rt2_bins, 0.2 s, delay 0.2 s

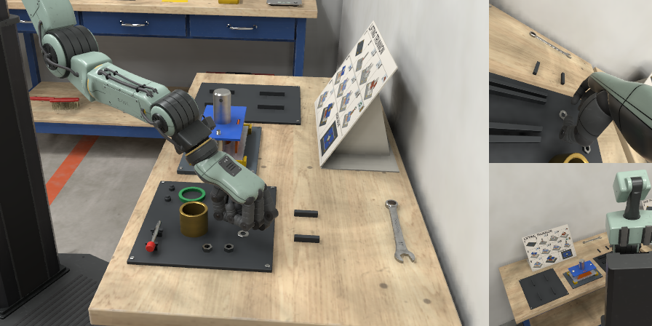R 778 -91 880, 5 0 -100, 100 7 5, 17, tips 22 31 129, 23 82 131, 8 52 90, -13 48 80. Base. Camera 1238 -874 1512, -45 76 -47, 86 51 1

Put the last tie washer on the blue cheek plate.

0 127 129 125 127 130 128 218 128 128 128 128 128 128 128 128 128 128 128 128 128 128 128
